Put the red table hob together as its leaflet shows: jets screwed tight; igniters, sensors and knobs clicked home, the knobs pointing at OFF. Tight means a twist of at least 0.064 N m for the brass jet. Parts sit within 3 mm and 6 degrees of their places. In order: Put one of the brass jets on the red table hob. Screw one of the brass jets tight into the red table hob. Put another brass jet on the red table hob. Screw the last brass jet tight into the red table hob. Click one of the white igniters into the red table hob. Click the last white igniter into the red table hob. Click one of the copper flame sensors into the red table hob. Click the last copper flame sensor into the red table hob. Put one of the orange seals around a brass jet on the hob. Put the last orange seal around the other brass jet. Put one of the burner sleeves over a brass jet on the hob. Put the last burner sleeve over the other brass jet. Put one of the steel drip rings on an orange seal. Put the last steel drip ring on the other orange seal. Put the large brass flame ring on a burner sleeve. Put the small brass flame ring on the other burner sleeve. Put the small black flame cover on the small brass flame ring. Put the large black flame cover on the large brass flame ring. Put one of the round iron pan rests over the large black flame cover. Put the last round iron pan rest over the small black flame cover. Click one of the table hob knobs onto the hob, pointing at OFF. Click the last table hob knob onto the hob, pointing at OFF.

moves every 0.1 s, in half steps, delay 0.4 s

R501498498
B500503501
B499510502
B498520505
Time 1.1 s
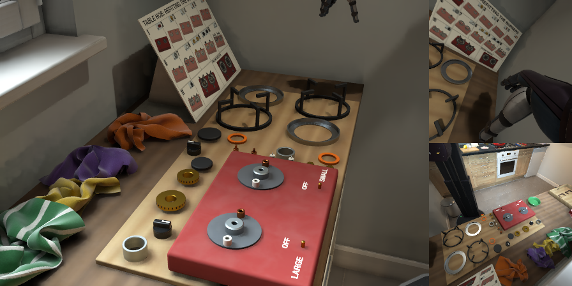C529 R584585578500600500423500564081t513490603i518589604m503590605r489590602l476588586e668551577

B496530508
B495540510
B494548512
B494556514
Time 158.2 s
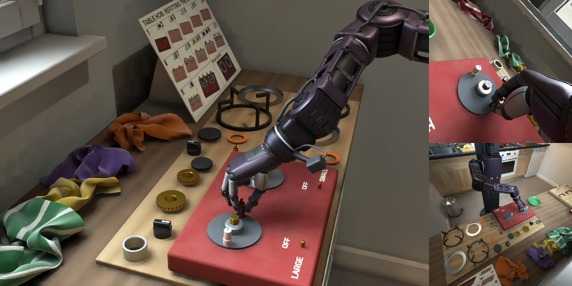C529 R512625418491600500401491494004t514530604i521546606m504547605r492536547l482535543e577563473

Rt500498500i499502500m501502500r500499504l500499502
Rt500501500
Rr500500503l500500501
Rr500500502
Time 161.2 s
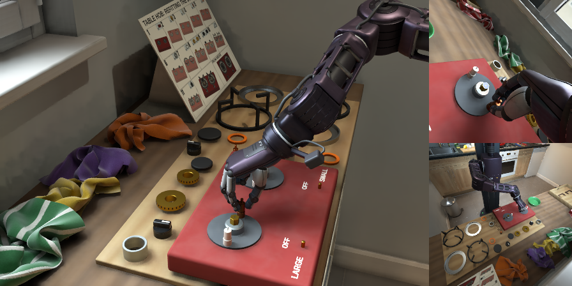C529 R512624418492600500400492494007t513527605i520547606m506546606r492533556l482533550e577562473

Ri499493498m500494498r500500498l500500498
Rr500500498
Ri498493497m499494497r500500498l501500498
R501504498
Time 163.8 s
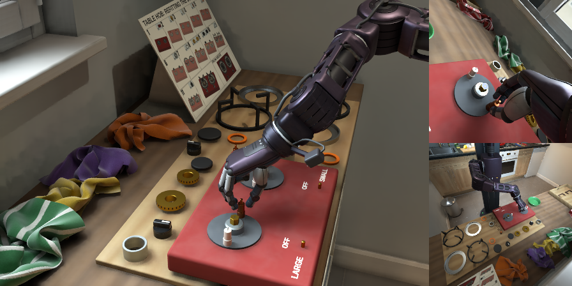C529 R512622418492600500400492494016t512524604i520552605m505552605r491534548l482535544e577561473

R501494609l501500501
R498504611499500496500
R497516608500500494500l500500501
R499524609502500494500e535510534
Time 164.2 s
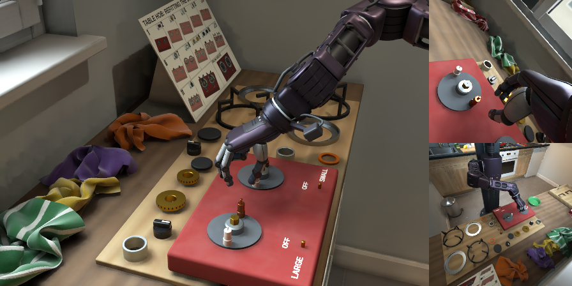C529 R512615428492600500400492494026t513520604i520558605m505559605r492533554l482533548e582556479

R500528611502500494500e534514532
R501528609e529520528
R498528604501500496500e524526522
R497528596501500496500e517524514
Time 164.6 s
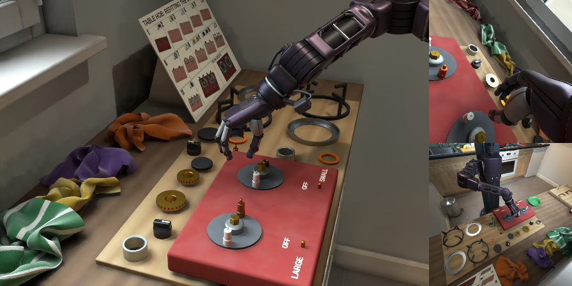C529 R512616450496600500400496494026t513520604i520558605m505559605r492533555l482533549e591557489

R499528584
R499526561
R500520538
R500514515
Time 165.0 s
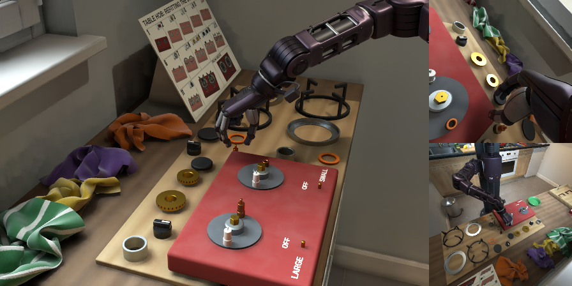C529 R512622472499600500400499494026t513520604i520558605m505559605r492533555l482533550e597561494

hold
hold
R501498498
hold
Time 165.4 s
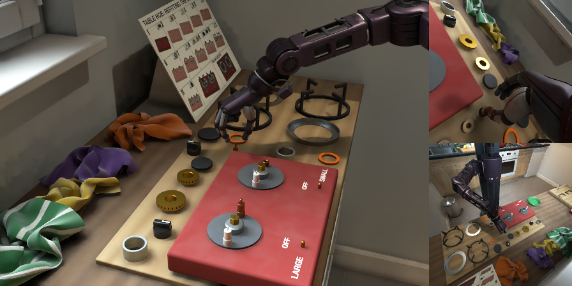C529 R512627485500600500400500494026t513520604i520558605m505559605r492533555l482533550e599566496

R503504499
R503514499
R503524499
R502528501
R503526499
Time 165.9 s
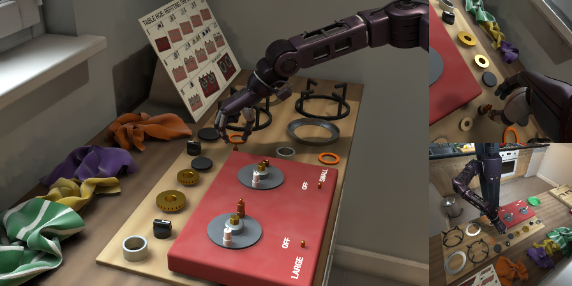C529 R511628486500600500400500494026t513520604i520558605m505559605r492533555l482533550e599566496

R503520499
R501514496
R501510496
hold
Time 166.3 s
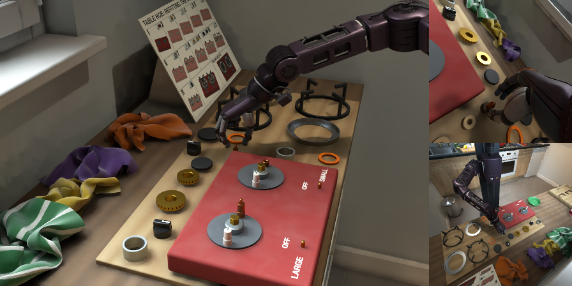C529 R512632486500600500400500494026t513520604i520558605m505559605r492533555l482533550e599569496

hold
hold
Rt500505500i500495500m500495500
hold
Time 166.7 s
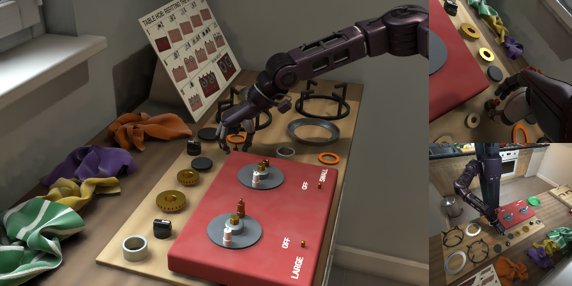C529 R512635486500600500400500494026t513520604i520558605m505559605r492533555l482533550e598571495

Ri500495500m500495500
Rt500504500i500495500m500495500
Rt500504500i500495500m500495500
Rt500504500i500494500m500495500
Rt500504500i500494500m500495500
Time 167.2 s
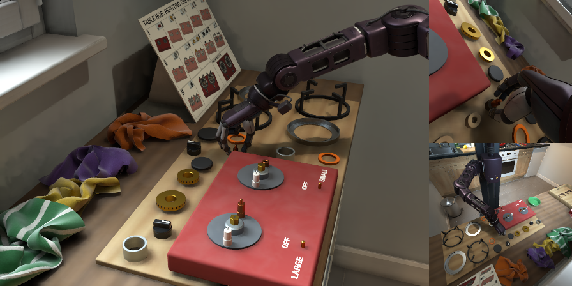C529 R512636486500600500400500494020t513523604i520555605m505556605r492533555l482533550e598571495

Rt500504500i500494500m500495500
Rt500499500i500499500m500495500
R501500498t500501500i499498499m500498500
Rt501507498i499495498m500498498
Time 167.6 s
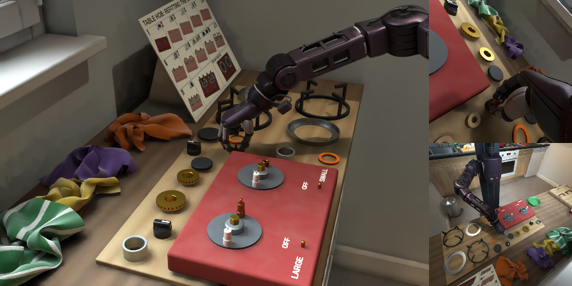C529 R512636486500600500400500494010t513527604i520549606m505550605r492533555l482533550e598571495

Rt501513496i498493497m499497497r500500498l500500498
Rt501512496i499494498l501500498
Ri498494498r500500497
Rm500497499l501501498
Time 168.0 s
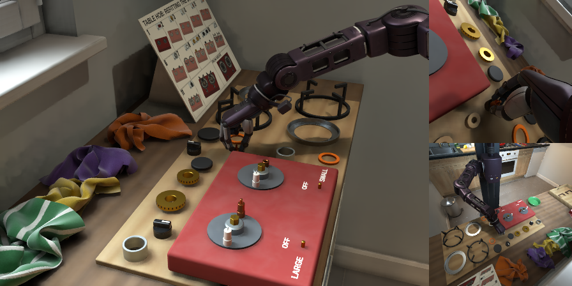C529 R512636486500600500400500494007t512527605i521547606m506546606r492533555l482533550e598571495

Ri498493498r500500498
Ri498492497m500496499r500500498l500500498
Rr500500498l500500498
Rr500500498
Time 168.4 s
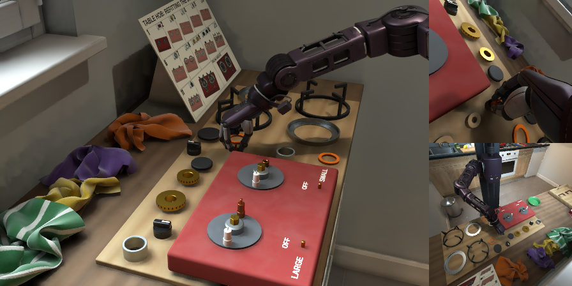C529 R512636486500600500400500494004t512530604i521546606m505546604r492533553l482533548e598571495

Rt502511497m500496498r500500498l500500498
Rr500501498
R503494499l500501498
R503480499t502512496l500501499
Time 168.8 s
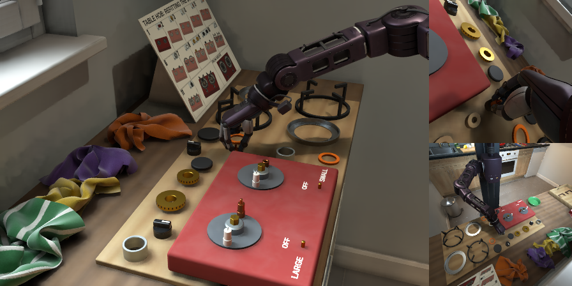C529 R512636486500600500400500494004t512529604i520546606m505546605r492533551l482533546e598571495

R502462494i498492497r500501499
R509444480l500501500
R515432465t502512496e512452508
R524438451499500504500t502513496r500501499e518448510
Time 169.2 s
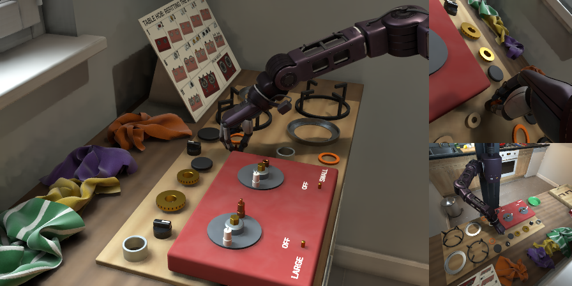C529 R512636486500600500400500494004t512529604i520546606m505545605r492534548l482534544e598571495

R532452441500500506500i498491497m500495498e524458512
R543468424500500506500e525472512
R550474415499500508500e524480512
R548488421498500508500
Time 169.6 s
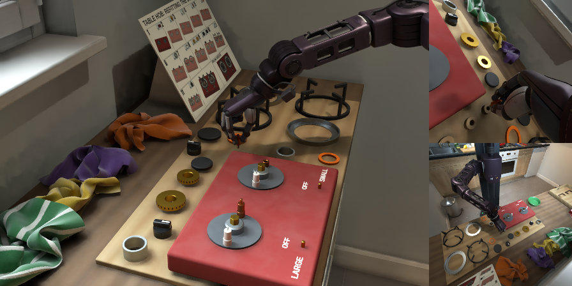C529 R513626483500600500400500494004t512530604i521546606m505546605r492535548l482535543e600565497

R540498435498500506500
R527508456
R515512473
R506510487
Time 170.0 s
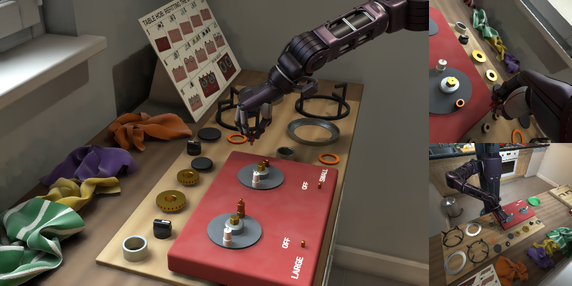C529 R521618470495600501400495494003t512530604i521545606m506546605r492536547l482535543e605558499

hold
hold
Rt504513495m499495497
hold
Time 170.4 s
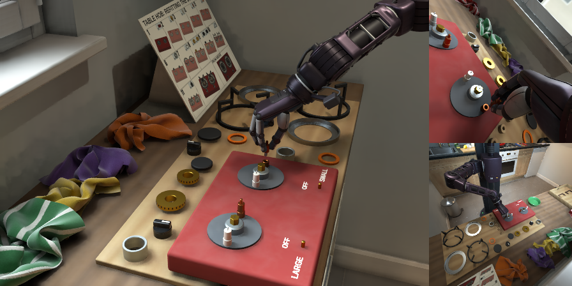C529 R526619460492600500400492494003t512530604i521545606m506546605r492536547l482535543e606559500

R501500498
R498502499
R498504499
R498506499
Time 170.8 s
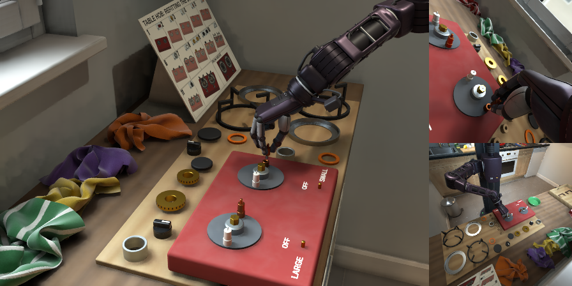C529 R527620460492600500400492494003t512530604i521545606m505546605r492536547l482535543e606560500

hold
R501504498
R501504498t503512496i497490496m500496498
R501504498
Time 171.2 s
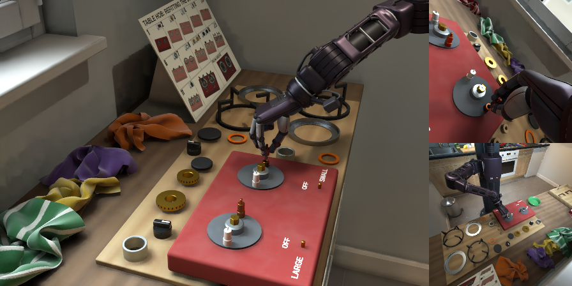C529 R526621460492600500400492494003t512530604i521546606m505545605r492536547l482535543e606560500

R501504496
R501502496
hold
hold
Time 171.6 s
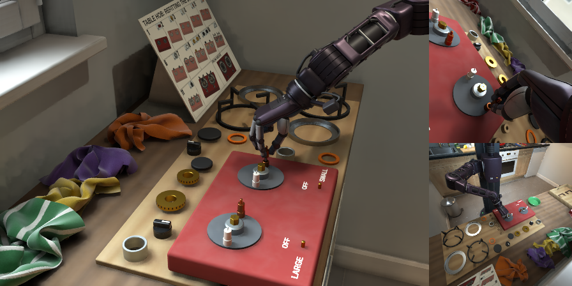C529 R526622460492600500400492494002t512530604i522546606m505545605r492536547l482535543e606561500

hold
R501502498
R499506497
R499508497
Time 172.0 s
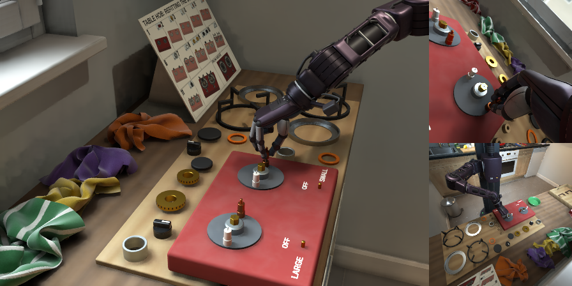C529 R526622460492600500400492494002t512530604i522545606m505545605r492536547l482535543e606561500

R501508498
R501508498
R501508496
Rt504512496i496490496m500497499
hold
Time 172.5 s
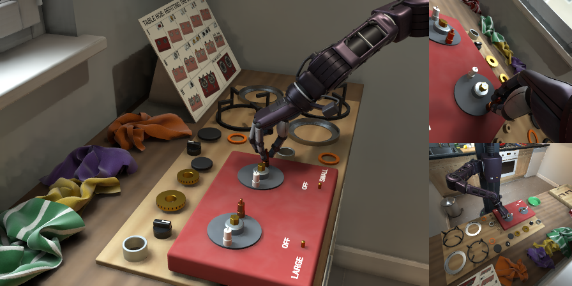C529 R526623460492600500400492494002t512530604i522545606m505545605r492536547l482535543e605562500

hold
R501502498t502506498i498495498m500498499
Rt500501500i501500500m500500499
Rt500498500i500502500m500502500
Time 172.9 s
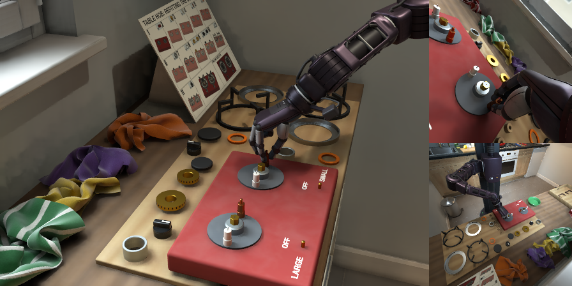C529 R526624460492600500400492494003t512530604i521545606m505545605r492536547l482535543e605563500

R501498498t500496500i500504500m500504500
R499484497t500490500i501514500m500511501r500500501l500500501
R499466497t501490500i499513499m500513500r500499505l500498504e503474499
R501456498t501495500i498509499m500509500r500499504l500499503e506466500
R503456497i498501499m500503500l501498504
R503470497r500498503l501499503
R501486498t500501500
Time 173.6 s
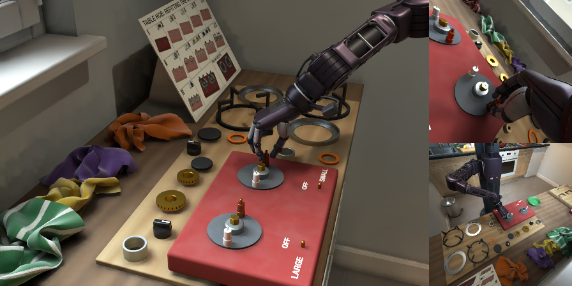C529 R526622460492600500400492494017t512523604i522554606m505552605r492536547l482535544e605562500

Rr500499503
Rl500500501
Rl500500501
Rt500499501i500501501m500499500
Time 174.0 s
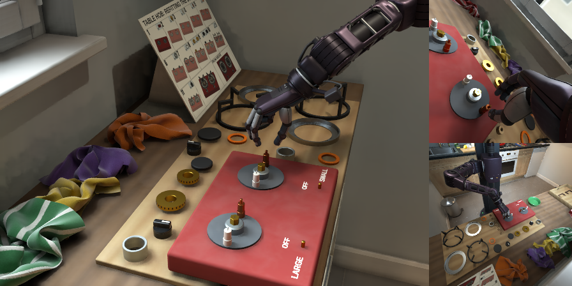C529 R526616460492600500400492494025t513520604i520558605m505558605r492534552l482533548e606557500

Rt500493501i499509502m499493497
Rt499482502i497520502m499484482
Rt500474499i496526499m500480467r500500501
Rt500475498i494522497m501487464r500501501
Rm501495476
Ri497505498m500499492
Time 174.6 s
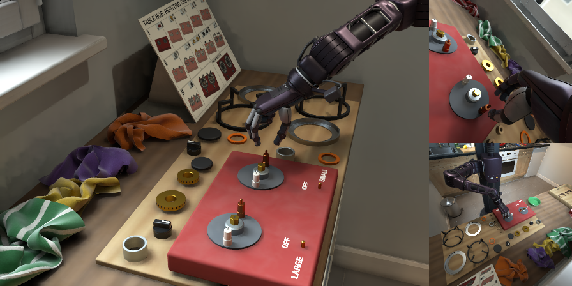C529 R526616460492600500400492494027t513519605i520560606m505556604r492533555l482533550e606556500

Rm500500496
Rt500499500
hold
R503498499
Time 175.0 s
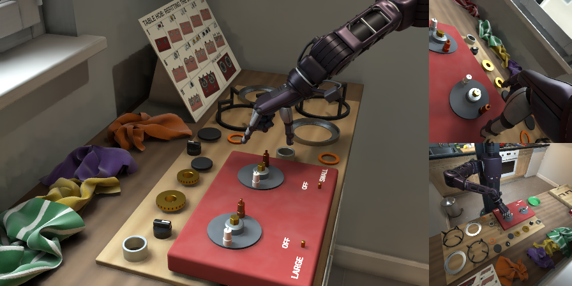C529 R526616460492600500400492494057t513492604i514587605m505537566r492534555l482533550e606556500

R506494502
R515492507t500507502i499494501
R530500518t500510499i499488495
R547514530501500498500t500511496i500488492
R566530544501500496500t500511490i500492489
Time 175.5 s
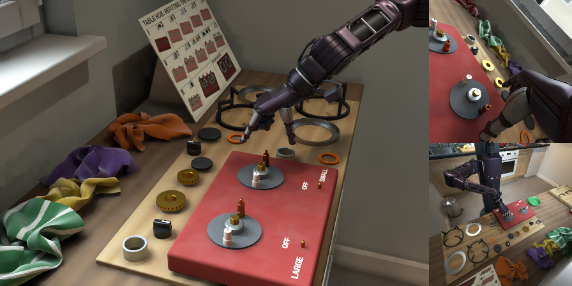C529 R526616460492600500400492494061t513489603i513588604m505537562r492534555l482533550e607556500

R578540552500500494500t500508496i500501500
R581544555500500494500t500508498i500495500m500500498r500500498l500500499e585516529
R581544555500500494500t500500498i500500499m500499500r499500500l500500501e583514522
R581542555502500494500t500502498i501495497l501500500e583514516
